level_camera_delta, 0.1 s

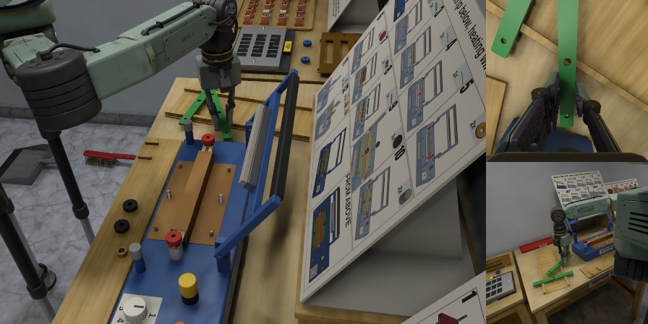R -68 616 889, 0 100 0, 97 0 23, 19. Base. Camera 660, -2 64 77, 100 4 0

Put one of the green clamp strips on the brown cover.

R500492500500500500493 B500500500
